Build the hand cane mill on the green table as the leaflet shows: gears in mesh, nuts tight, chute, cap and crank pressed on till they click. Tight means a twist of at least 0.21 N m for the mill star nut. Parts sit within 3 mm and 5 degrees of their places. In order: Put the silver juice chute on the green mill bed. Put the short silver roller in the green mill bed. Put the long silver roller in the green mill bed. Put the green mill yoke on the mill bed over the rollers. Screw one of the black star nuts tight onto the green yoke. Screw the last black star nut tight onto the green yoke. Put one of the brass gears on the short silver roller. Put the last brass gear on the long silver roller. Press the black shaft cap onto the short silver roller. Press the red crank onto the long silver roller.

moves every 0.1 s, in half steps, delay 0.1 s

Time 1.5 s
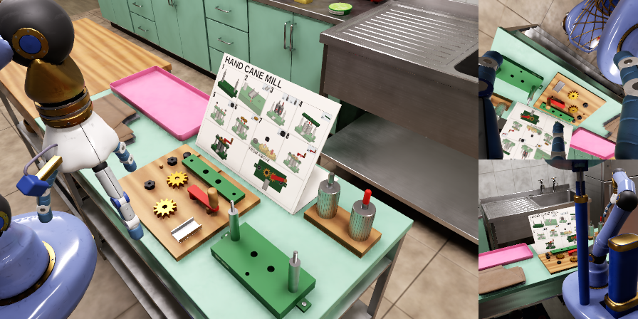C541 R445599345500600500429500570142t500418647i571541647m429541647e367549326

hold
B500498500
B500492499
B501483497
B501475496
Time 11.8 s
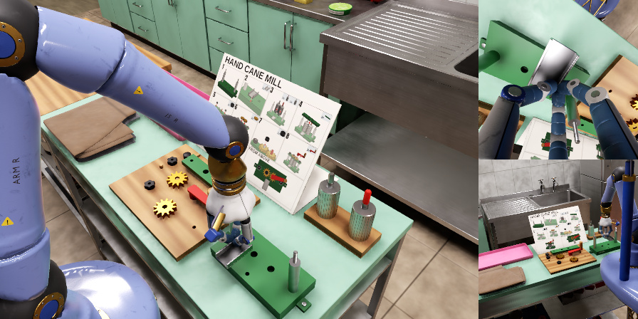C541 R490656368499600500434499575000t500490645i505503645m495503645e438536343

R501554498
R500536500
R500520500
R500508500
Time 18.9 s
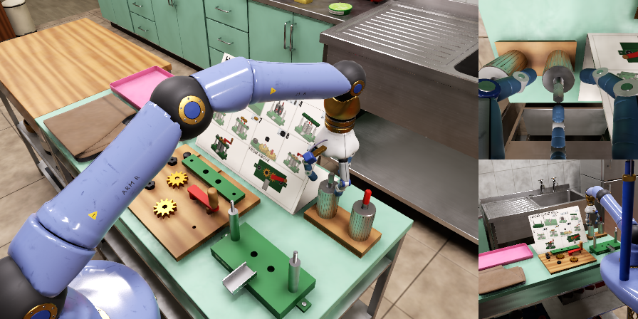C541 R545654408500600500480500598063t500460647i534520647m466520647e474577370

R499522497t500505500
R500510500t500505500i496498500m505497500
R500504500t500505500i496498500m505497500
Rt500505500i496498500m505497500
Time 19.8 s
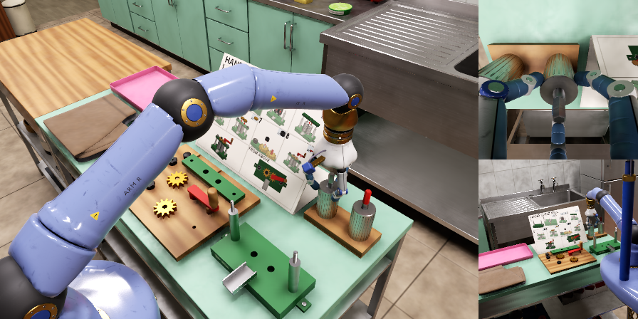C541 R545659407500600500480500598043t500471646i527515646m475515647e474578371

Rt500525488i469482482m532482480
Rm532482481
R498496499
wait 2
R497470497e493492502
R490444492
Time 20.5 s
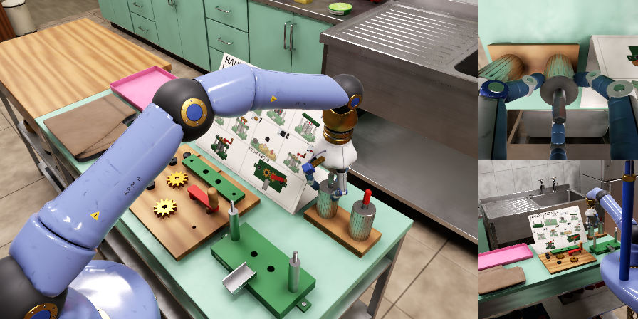C541 R545658407500600500480500598042t500472646i526515646m475514646e474578371

R463438477
R436444457
R417460445
R409478438
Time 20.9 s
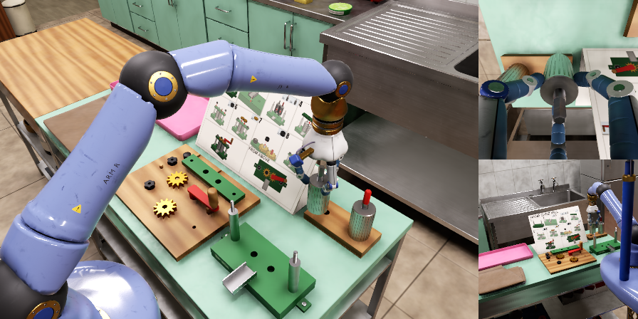C541 R536648401501600501480499598042t500472646i526515646m475514646e465566369

R408490435
R406492434e433434460
R407494437
R414498441
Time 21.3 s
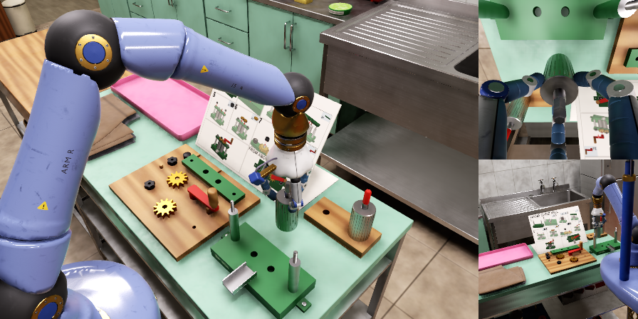C541 R516647388501600501480499598042t500472646i526515646m475514646e450548360

R429502448
R442506459
R460508474
R476508483
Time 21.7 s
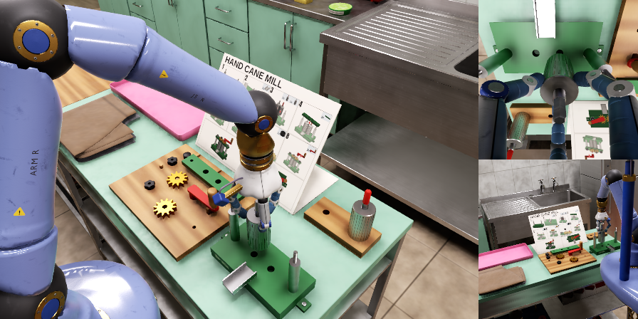C541 R500649377501600501480499598042t500472646i526515646m475514646e439539349

R488502492
hold
hold
hold
hold
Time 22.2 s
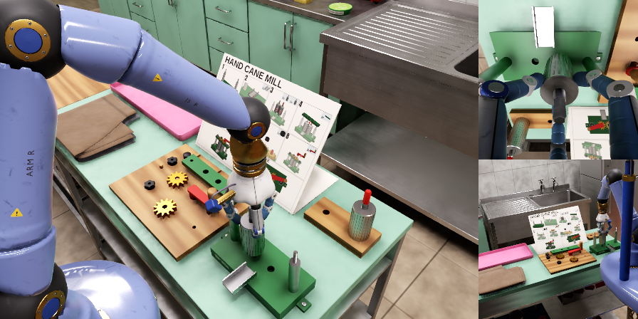C541 R499650376500600500480500598042t500472646i526515646m475514646e439539349

hold
hold
R500496500
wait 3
R501494498
R502496501
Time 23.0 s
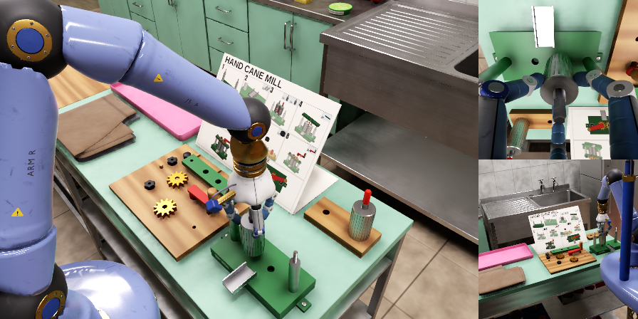C541 R499650376500600500480500598042t500472646i526515646m475514646e439539349

R502498501
R500500500
R500502500t500524489i468483482m532483481
R500502500
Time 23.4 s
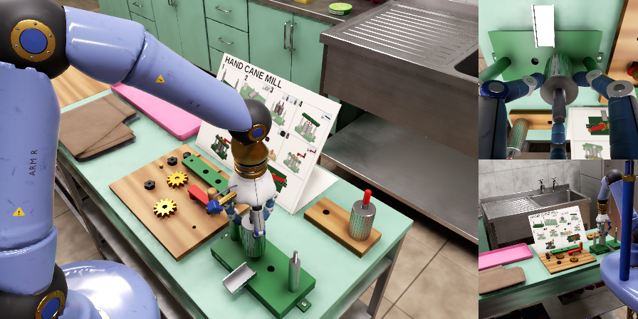C541 R499652376500600500480500598042t500472646i526515646m475514646e440539350

R500502500
R499502497
R499502497
R500504500
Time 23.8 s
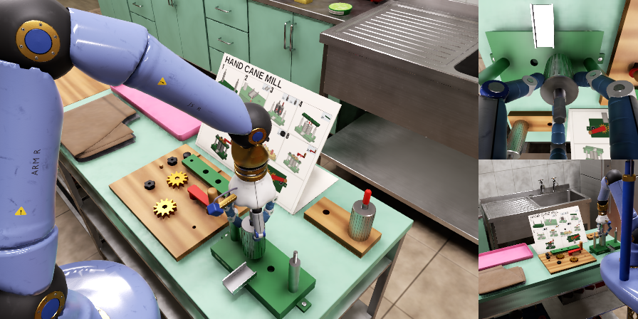C541 R499653376500600500480500598042t500472646i526515646m475514646e440540351

R500504500
R498502499
R498500499
R500500500
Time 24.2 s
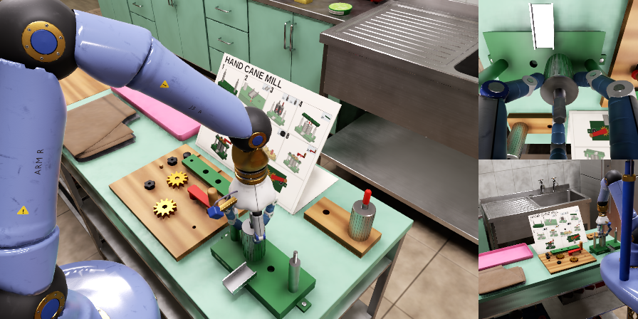C541 R499655376500600500480500598042t500472646i526515646m475514646e441540352

R500502500
R500502500
R498500499
hold
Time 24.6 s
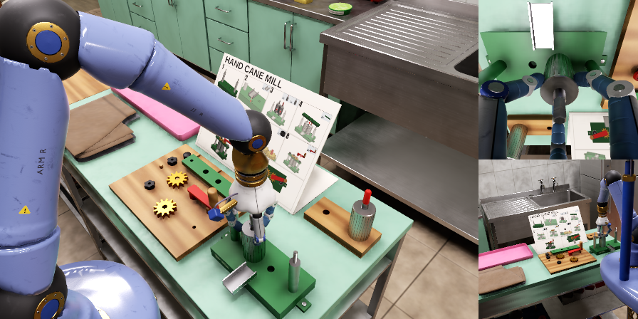C541 R499657377500600500480500598042t500472646i526515646m475514646e442541352

R500498500
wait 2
R500502500t500512496i483491493m518491493
R500500500t500501500i499500500m501500500
Rt500499500i501500500m499500500
Rt500499500i501501500m499501500
Rt500498500i501501500m499501500
Rt500498500i501501500m498501500
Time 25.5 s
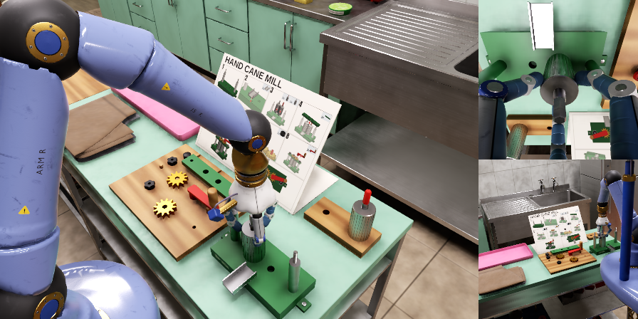C541 R499657377500600500480500598048t500469646i529517646m473516647e442541352

Rt500493500i505503500m494504500
Rm495503500
R500494500i503501500
R501472498
R501448498
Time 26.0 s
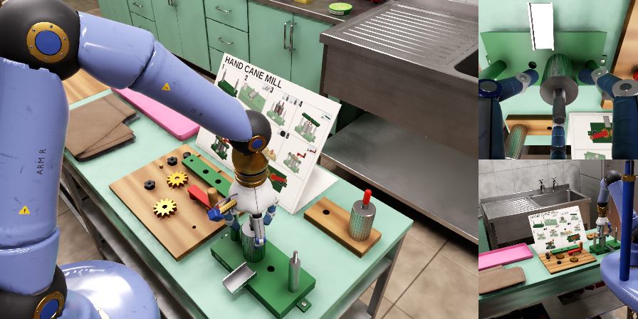C541 R499656376500600500480500598059t500463646i533519646m468519647e441540351

R504428501e477482475
R513418505e481486476
R525414508e491492482
R541420510t500498500i501501500m498501500
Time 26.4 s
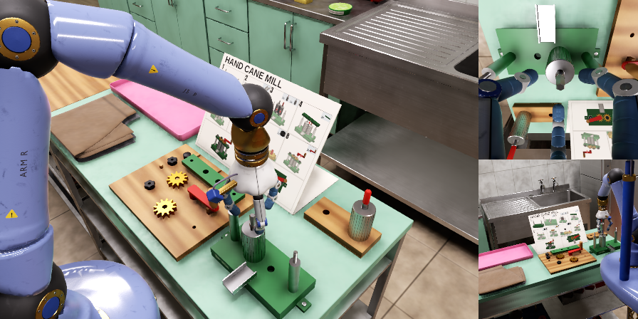C541 R500642377500600501480499598060t500462646i533519646m468519647e437537346

R564438516
R583462522
R597488525
R602504522500502500500
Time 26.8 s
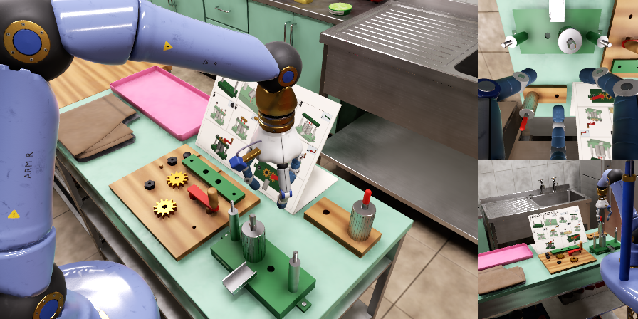C541 R513628380500600500480500598063t500461646i534519646m466520647e442540350

R604512523
R606516523
R602520522503502499500
R600526521
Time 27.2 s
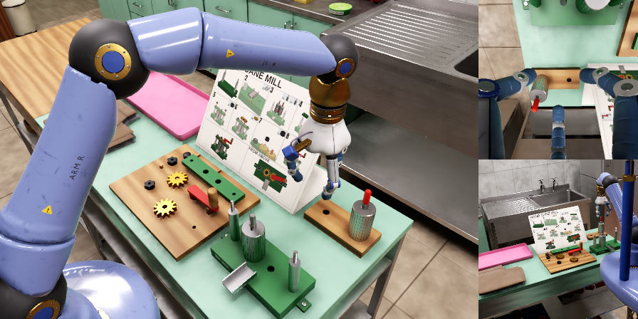C541 R535630385499600500481500598063t500460646i534519646m466520647e459553359

R594540521503502499500
R582550519
R561554514
R542552508501502496500
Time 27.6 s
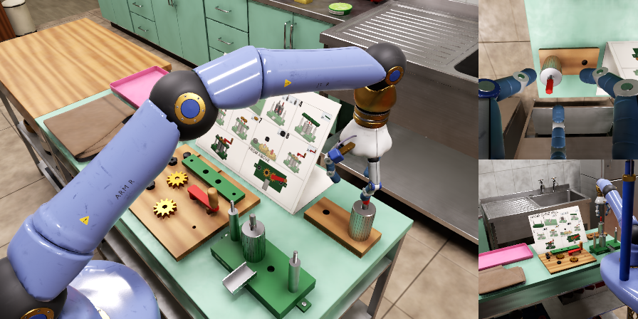C541 R556639389499600500482500598063t500460646i534519646m466520647e482577360

R524540504
R511526504
R506512502
hold
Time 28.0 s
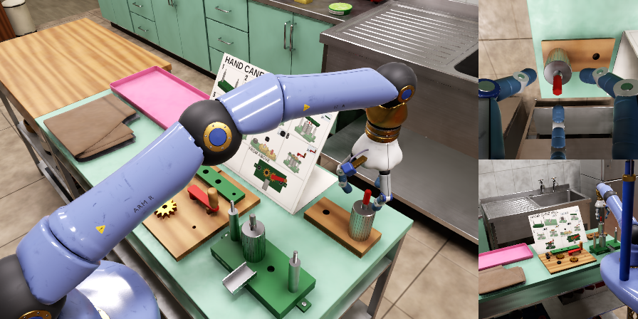C541 R560646390500600500483500599063t500460646i534519646m466520647e485582360

hold
R500504500
R501520498
R501538498
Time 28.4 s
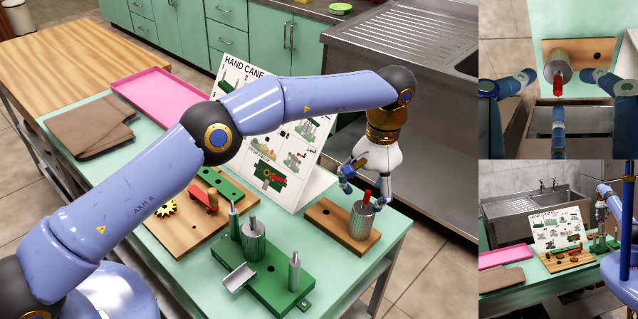C541 R561647390500600500483500599063t500460646i534519646m466520647e485582360

R499546497
R498544499t500503500i498499500m503498500e498510512
R498532499t500505500i496498500m505497500e498510512
R500522500i496498500
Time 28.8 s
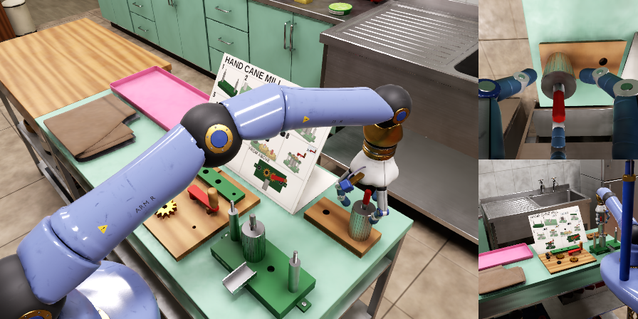C541 R561657390500600500483500599060t500462646i533519646m467519647e484584362

R501512498t500505500i496498500m505497500
Rt500505500i496498500m505497500
Rt500505500i496498500m505497500
Rt500505500i496498500m505497500
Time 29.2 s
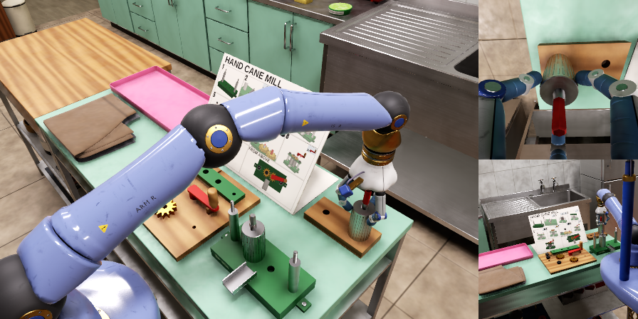C541 R561659390500600500483500599048t500469646i528516646m473516647e484585363

Rt500501500i499500500m502499499
Rt500509496i488493495m513492494
Rt500519492i476486488m525486487
Rt500526488i468482482m532482481
R498494499i469482483
R496474499t500524489
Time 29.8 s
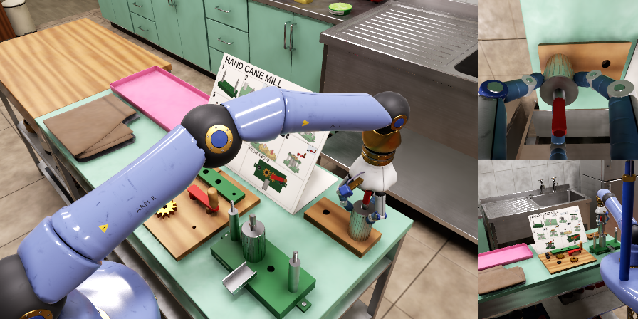C541 R561659390500600500483500599042t500472646i526515646m475514646e484585363

R491450497
R467436485500496500500
R438434471500492500500
R417446463500490500500
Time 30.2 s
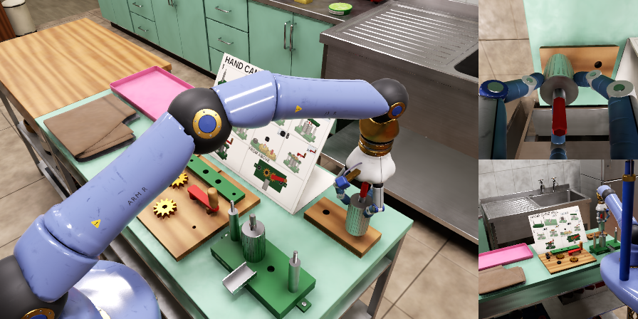C541 R556650388500600500481500598042t500472646i526515646m476514646e481578362

R409462458499490502500
R403474456499488502500e420414481
R403474456499488502500
R400474458499488502500
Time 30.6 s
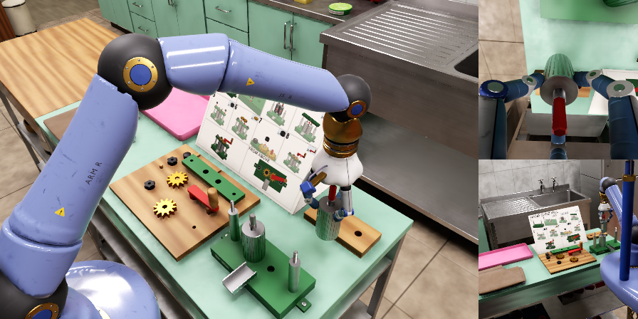C541 R536644379501600501474499596042t500472646i526515646m476514646e463556360

R403478456497488501500
R405490457497488501500
R414504460499486502500
R436522470499488504500
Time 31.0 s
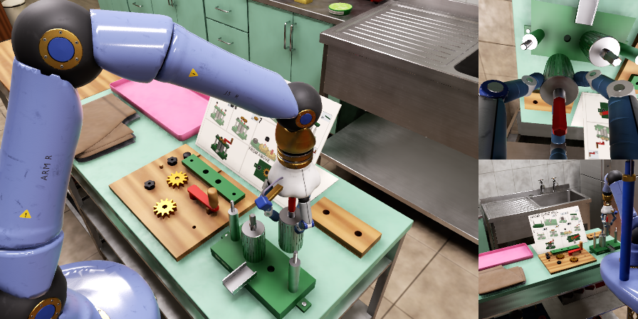C541 R516642370501600501465499594042t500472646i526515646m476514646e448542350

R460534482497490503500
R481532494497492501500
R492522497500496500500
R497508497
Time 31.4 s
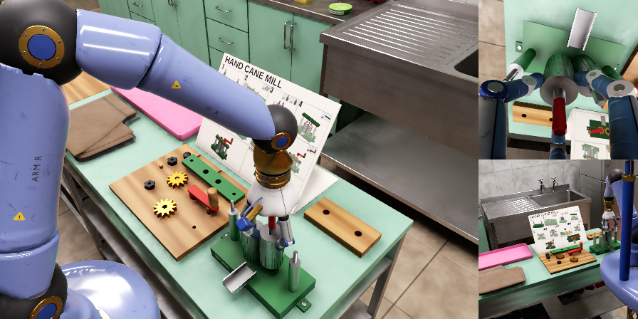C541 R508649367500600500459500591042t500472646i526515646m476514646e444539347

R499500497
hold
R500494500
hold
R500496500
R500498500
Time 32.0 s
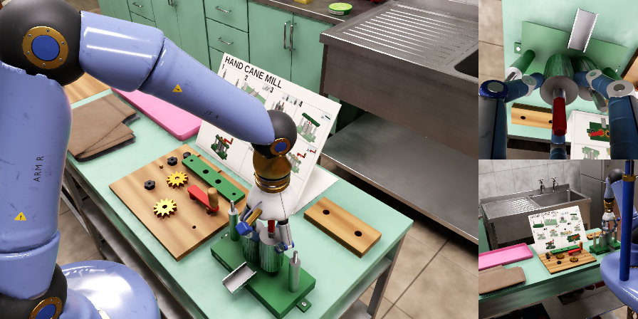C541 R508651367500600500459500591042t500472646i527515646m476514646e445540347

R498500499e499504510
R498502499e499504510
R497502501500498500500e503502505
R500502500e504502501
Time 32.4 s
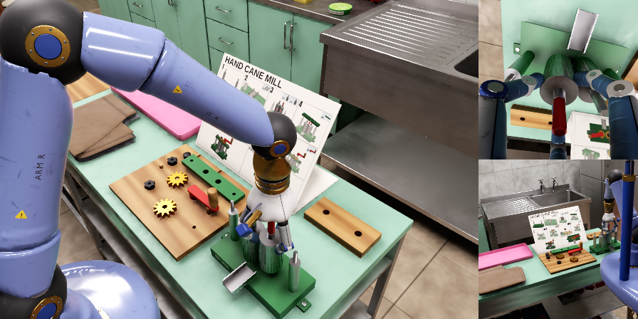C541 R508652367500600500458500591042t500472646i526515646m476514646e445540349

R501502498
R499502497
R498502499
R500504500
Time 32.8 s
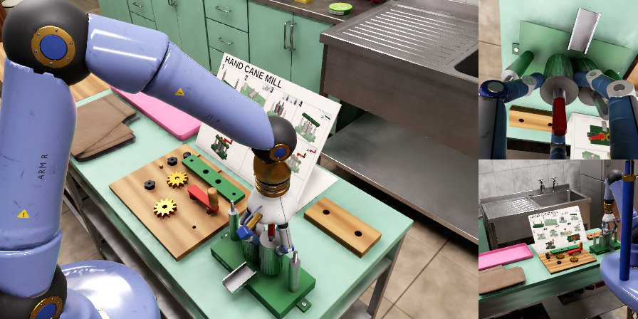C541 R508654367500600500458500591042t500472646i527515646m476514646e446541350

R500504500i468483482m530483482
R500500500
R498500499
R498500499
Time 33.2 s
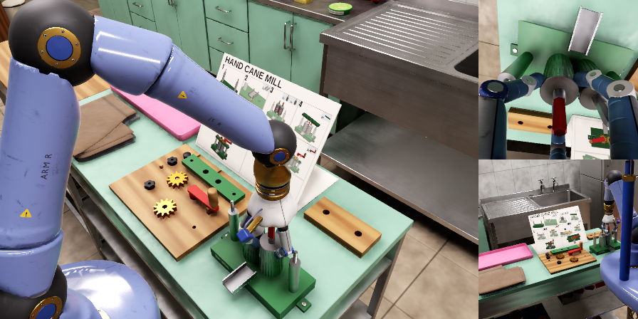C541 R508656367500600500458500591042t500472646i526515646m476514646e447542350

R500500500
R500500500
R500500500
hold
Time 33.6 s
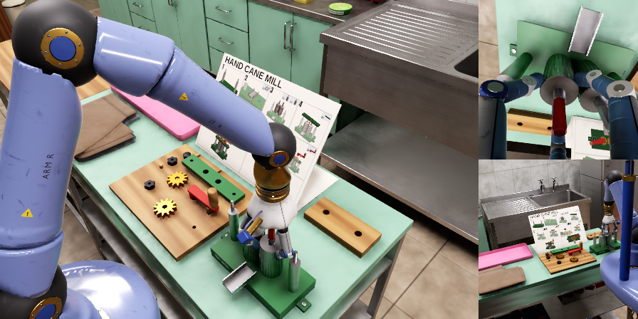C541 R508657367500600500458500591042t500472646i526515646m476514646e447542351

R500498500
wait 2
R500502500t500512495i483491493m517491493
Rt500499500i499500500m501500500
R500500500i501500500m499500500
Rt500499500i501501500m499501500
Rt500499500i501501500m499501500
Rt500498500i501501500m498501500
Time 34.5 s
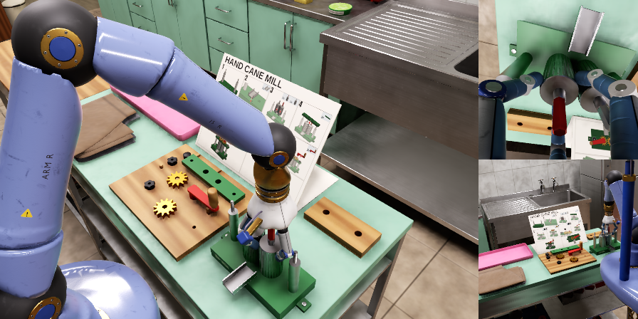C541 R508657367500600500458500591048t500469646i529516646m473515646e447542351

Rt500493500i505503500m493504500
Rm494503500
Ri503502500
R498492499
R501468498
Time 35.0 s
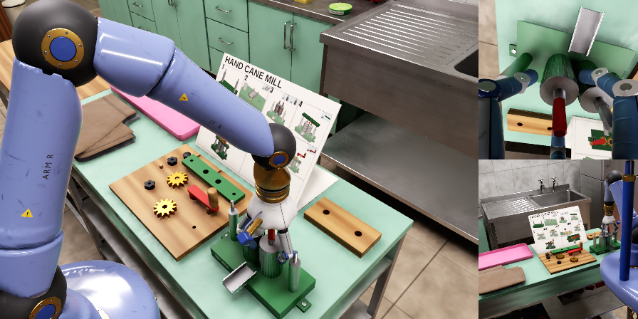C541 R508657367500600500458500591060t500462646i533519646m468518646e447542351

R501442498
R500422500502500501500
R498414506501502503500
R492416516501508503500
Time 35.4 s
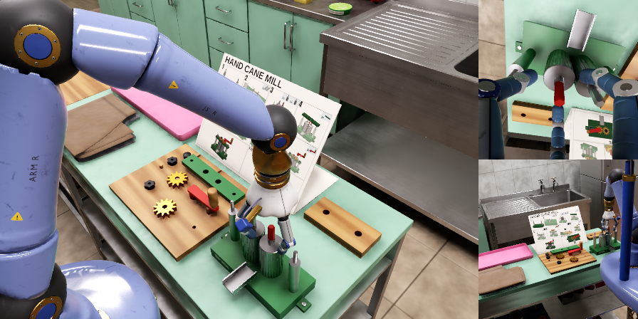C541 R508643367500600501458499591060t500462646i533519646m467519646e441537344

R485426537499518502500t500495500i504502500m496503500
R471456566499530502500t500490500i509505500m491506500
R463490589501540503500t500485500i513507500m487508500
R458512600501546503500t500486500i512507500m487507500e486514548
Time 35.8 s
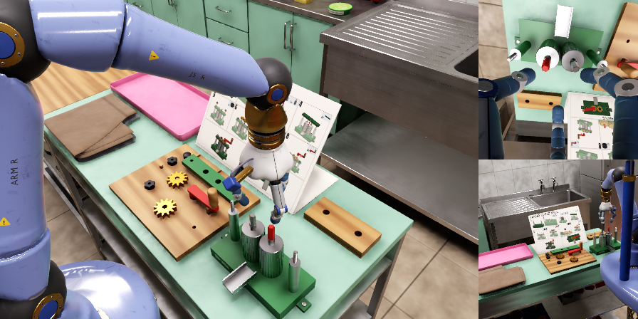C541 R504631375499600502470498595069t500457646i537521646m464521647e437536342

R456524599501546503500i508505500
R455528601501544503500
R458530600501546503500
R460530600501546503500
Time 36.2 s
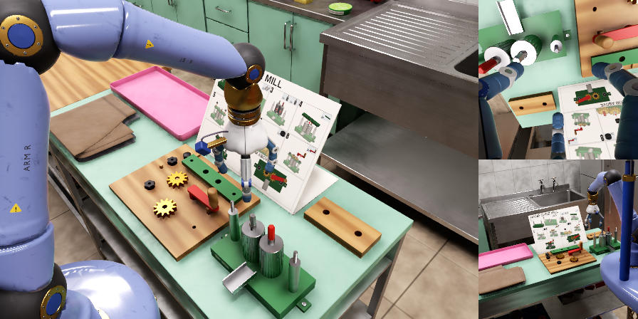C541 R495635396498600502504498600096t500444646i548528647m451528647e435540353

R458528600501546503500
R458528600501544503500
R460530598501544503500e481544563
R462532599502544501500e481550563
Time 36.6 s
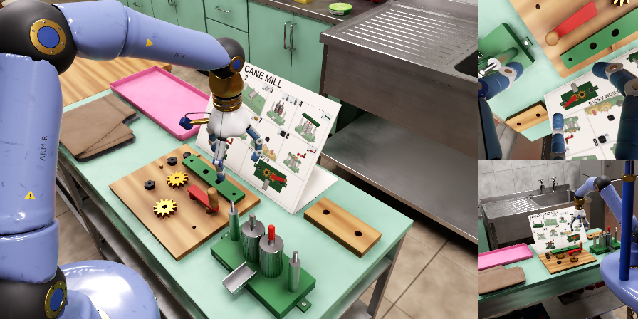C541 R486641418497600502538499593097t500443646i548528647m451528647e432547367

R461538597504544501500e484554560
R464550587503540503500
R472562571503532503500
R482568547504520501500
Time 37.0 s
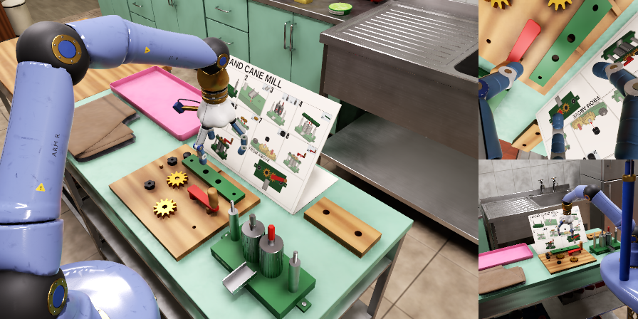C541 R477652440496600503568500574097t500443646i548528647m451528647e429562383

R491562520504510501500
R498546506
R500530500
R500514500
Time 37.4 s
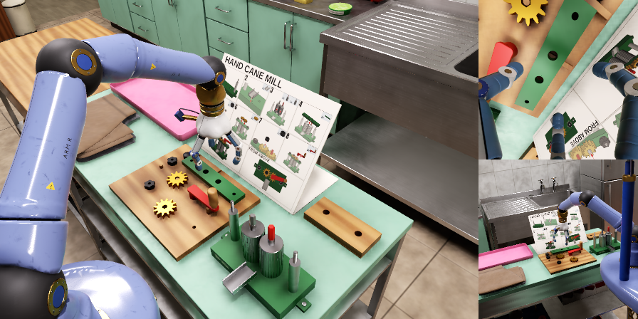C541 R475663445496600504573500569097t500443646i548528647m451528647e429567386

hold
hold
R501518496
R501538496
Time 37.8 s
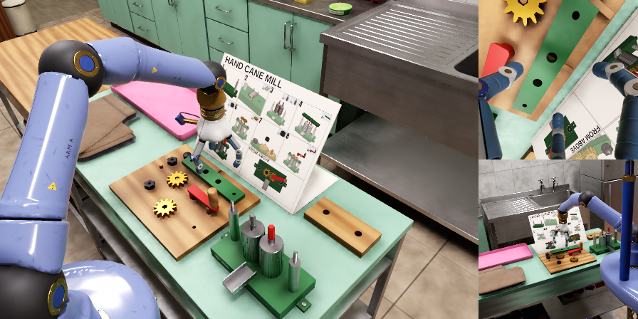C541 R475665445496600505572499569097t500443646i548528647m451528647e429567386

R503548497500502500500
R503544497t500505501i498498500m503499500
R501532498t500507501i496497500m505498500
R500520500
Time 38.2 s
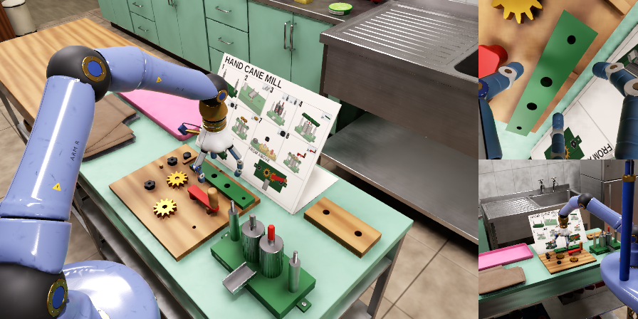C541 R476675444496600505573500568094t500446647i548527647m452527647e431572389

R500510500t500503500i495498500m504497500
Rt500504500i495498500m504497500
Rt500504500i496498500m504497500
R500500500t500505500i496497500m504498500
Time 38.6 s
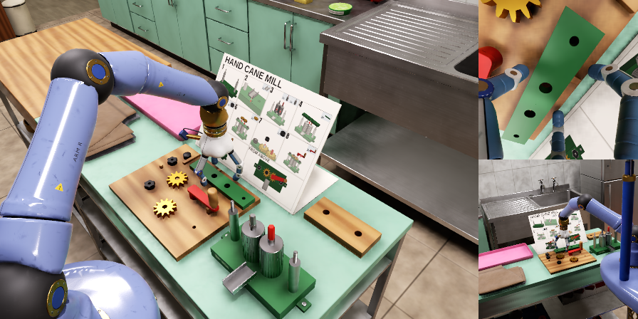C541 R476677444496600505573499568082t500452647i542525647m457524647e431572389

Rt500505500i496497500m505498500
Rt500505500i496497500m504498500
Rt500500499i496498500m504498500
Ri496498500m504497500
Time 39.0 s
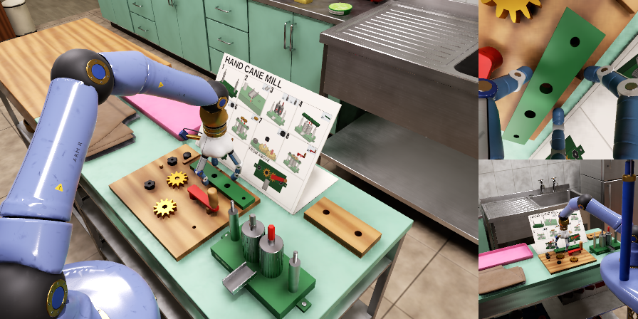C541 R476677444496600505573499568071t500457647i538521647m462522647e431572389

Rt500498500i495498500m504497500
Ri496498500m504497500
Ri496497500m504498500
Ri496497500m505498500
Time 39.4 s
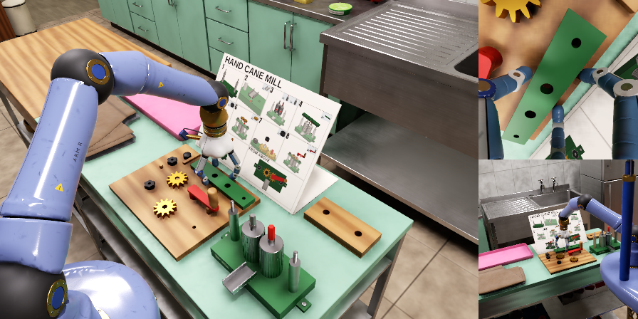C541 R476677444496600505573499568066t500454647i533519647m467519647e431572389

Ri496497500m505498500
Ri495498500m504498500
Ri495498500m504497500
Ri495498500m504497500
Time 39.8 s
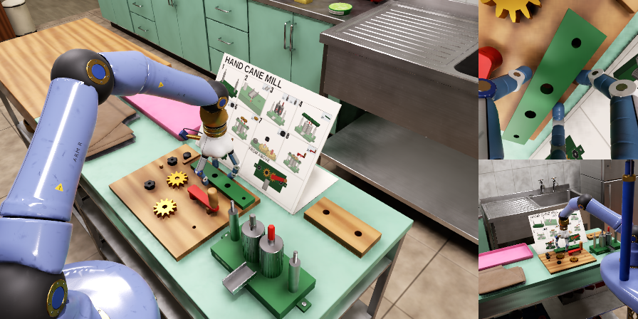C541 R476677444496600505573499568058t500454647i528516647m472516647e431572389

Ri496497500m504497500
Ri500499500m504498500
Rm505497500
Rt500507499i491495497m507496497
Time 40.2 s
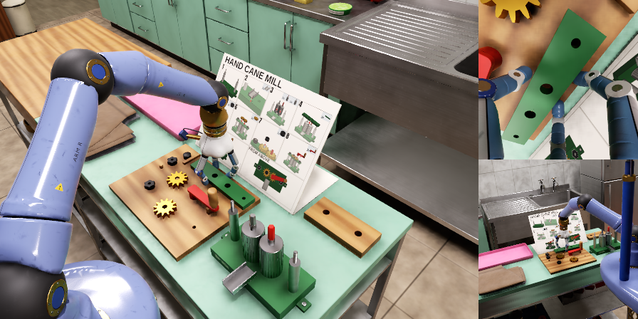C541 R476677444496600505573499568053t500454647i526515647m476514647e431572389

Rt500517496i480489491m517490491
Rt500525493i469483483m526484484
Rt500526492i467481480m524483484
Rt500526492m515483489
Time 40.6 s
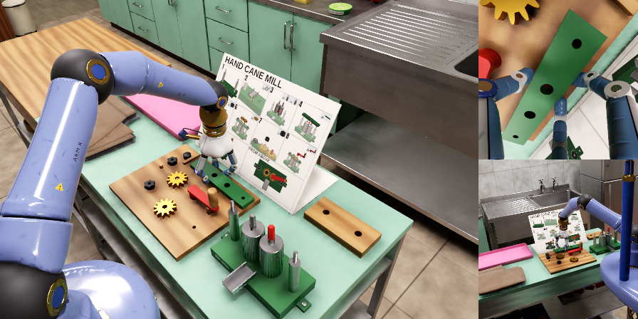C541 R475677445496600505573499569040t500459646i522514646m490513642e431573390

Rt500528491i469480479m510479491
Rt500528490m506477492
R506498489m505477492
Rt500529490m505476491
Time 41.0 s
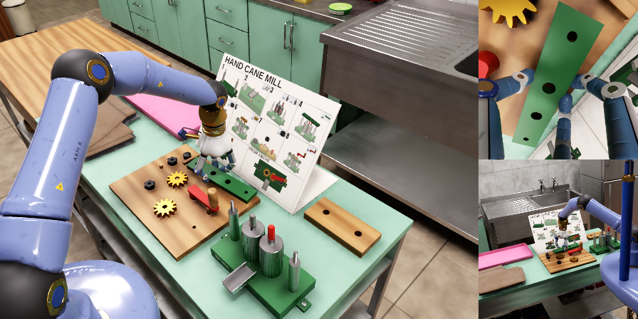C541 R475677446496600506573499569037t500460646i520512646m495515641e431573390

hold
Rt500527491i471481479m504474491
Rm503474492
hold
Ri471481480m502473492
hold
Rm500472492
